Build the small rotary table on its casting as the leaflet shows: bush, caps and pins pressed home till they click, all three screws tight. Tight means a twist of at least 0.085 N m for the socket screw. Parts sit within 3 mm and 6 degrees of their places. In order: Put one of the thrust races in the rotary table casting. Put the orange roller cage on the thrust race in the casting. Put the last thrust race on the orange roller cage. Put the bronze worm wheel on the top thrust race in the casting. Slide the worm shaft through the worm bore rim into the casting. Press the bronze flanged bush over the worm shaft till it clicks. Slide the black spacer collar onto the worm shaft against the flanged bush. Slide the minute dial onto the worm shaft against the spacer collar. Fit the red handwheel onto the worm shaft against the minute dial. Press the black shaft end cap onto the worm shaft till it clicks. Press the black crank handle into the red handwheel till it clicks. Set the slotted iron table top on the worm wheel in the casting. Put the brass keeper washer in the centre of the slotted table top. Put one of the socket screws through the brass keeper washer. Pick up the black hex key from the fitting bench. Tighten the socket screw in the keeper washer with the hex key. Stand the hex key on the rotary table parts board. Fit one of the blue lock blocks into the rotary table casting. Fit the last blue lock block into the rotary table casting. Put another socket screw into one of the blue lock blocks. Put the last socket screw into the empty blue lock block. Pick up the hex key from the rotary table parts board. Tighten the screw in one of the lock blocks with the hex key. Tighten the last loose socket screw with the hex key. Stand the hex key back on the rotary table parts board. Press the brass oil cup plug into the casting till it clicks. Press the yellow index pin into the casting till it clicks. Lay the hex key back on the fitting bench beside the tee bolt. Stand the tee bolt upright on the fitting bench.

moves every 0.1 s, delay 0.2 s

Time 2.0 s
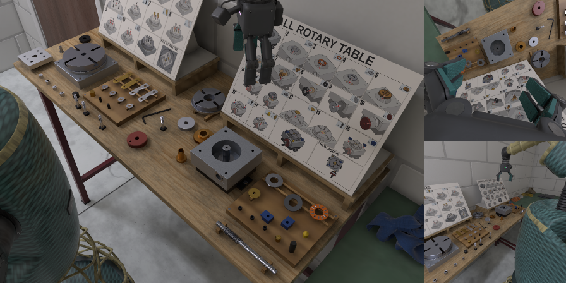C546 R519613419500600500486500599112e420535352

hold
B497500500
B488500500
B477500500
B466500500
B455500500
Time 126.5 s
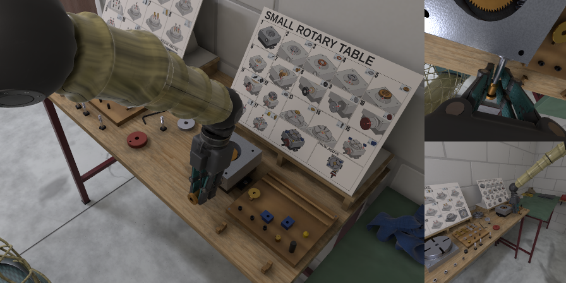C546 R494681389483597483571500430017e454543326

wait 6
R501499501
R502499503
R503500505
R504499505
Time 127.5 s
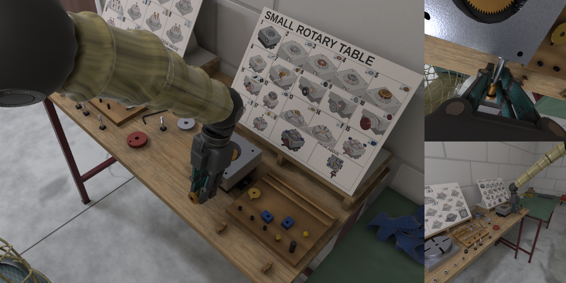C546 R495680389483597483571500430017e454543326

R504499505
R504499505
R504499505
R502499504
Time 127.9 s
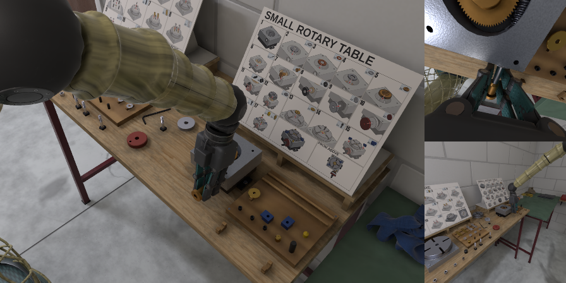C546 R496681392483597483571500430017e455544328

R501499503
hold
hold
hold
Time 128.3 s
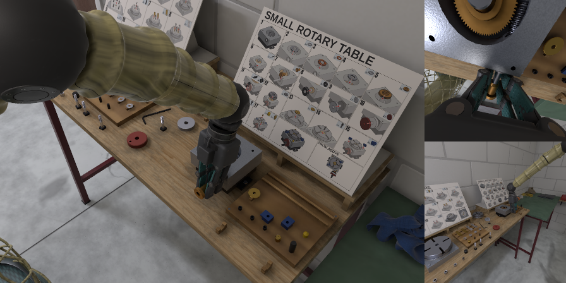C546 R498680393483597483571500430017e455545329

hold
hold
hold
R499498500
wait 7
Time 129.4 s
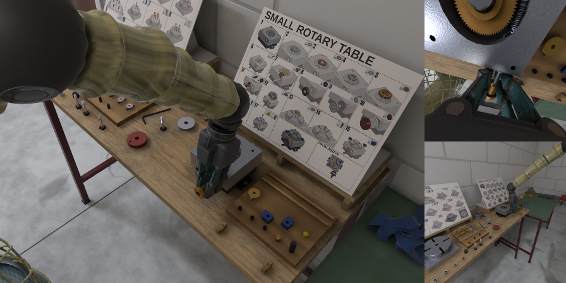C546 R498680393483597483571500430017e455544329

hold
R499499501500500500525
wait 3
R499500500
hold
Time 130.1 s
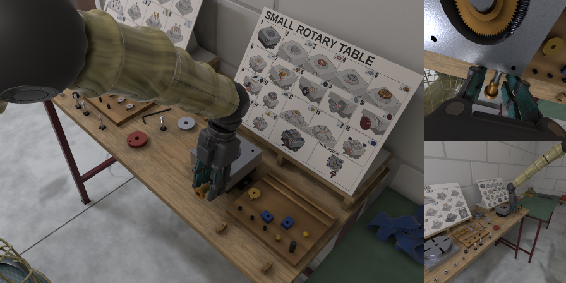C546 R498680393483597483571500430042e455544329

hold
hold
R498499498501500499500
R495499496502500498500
R492498492504500496500e492491487
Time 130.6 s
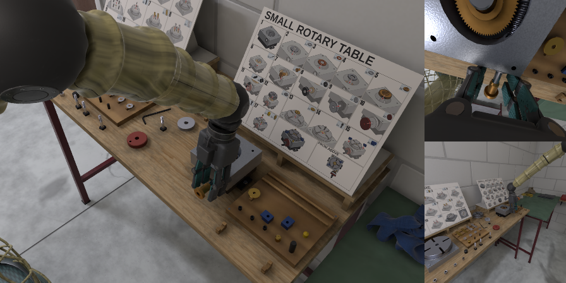C546 R498680393483597483571500430042e455544329

R490498489505500494500
R487497488506500494500
R486497487506500494500
R487498488506500494500
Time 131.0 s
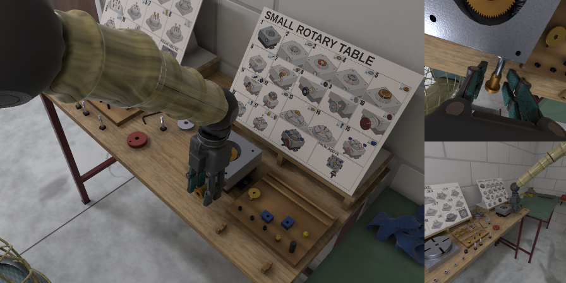C546 R494680389490599490571500430042e452541323

R487498489506501494500
R490498492504501496500
R494498494502500497500
hold
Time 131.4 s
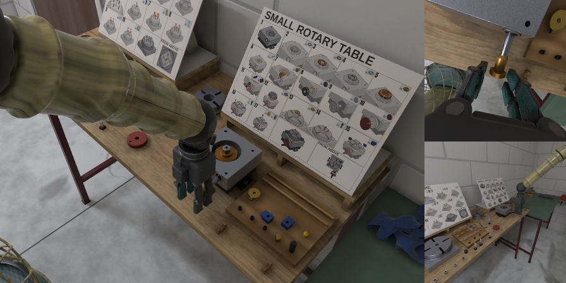C546 R489679384499600499571500429042e446536313

R499500499
hold
hold
hold
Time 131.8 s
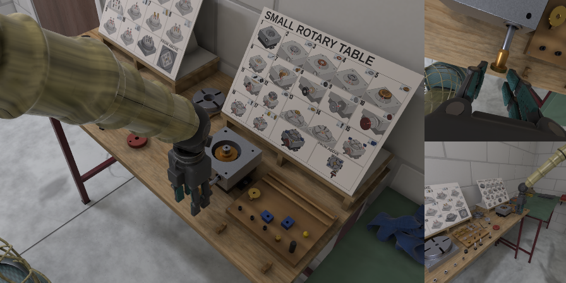C546 R488679383500600500571500429042e444534311

R499500502
hold
hold
hold
R500499500501500500494
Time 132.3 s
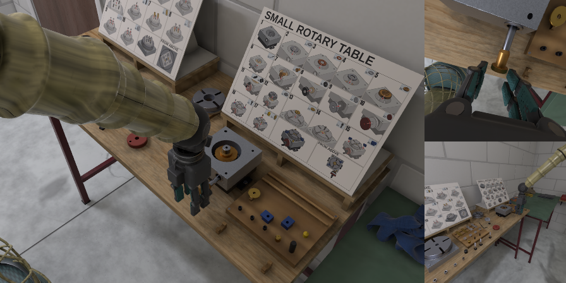C546 R488679383500600500571500429042e444535312

R501499501
R501499501500500500500
R500500501
hold
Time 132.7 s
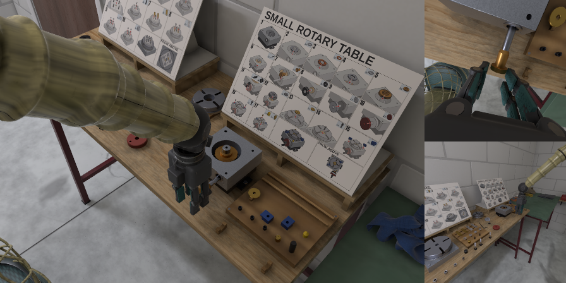C546 R488679383500600501571500429036e445535311

hold
hold
hold
R499499500500500500482
hold
